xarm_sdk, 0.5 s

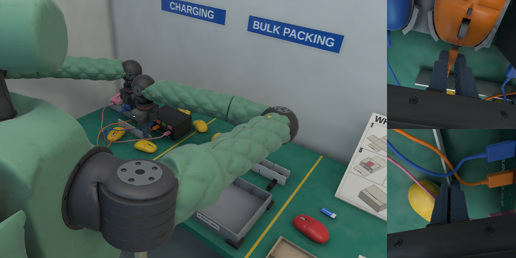R 654 62 38, 0 -1 -100, 95 -30 0, 1. L 742 166 46, 0 0 -100, -30 -95 0, 11. Base. Camera -251 -452 750, 79 27 -55, 35 -93 4
right.set_servo_cartesian([654.2, 62.1, 37.8, -180.0, 0.4, 72.7])
right.set_gripper_position(11)
left.set_servo_cartesian([741.9, 166.2, 46.0, -180.0, -0.1, -17.4])
left.set_gripper_position(84)
base.move(0.0, 0.0, 0.0)

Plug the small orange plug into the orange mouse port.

right.set_servo_cartesian([654.2, 62.2, 37.8, -180.0, 0.4, 72.7])
right.set_gripper_position(0)
left.set_servo_cartesian([745.4, 165.1, 46.4, -180.0, -0.2, -17.4])
left.set_gripper_position(0)
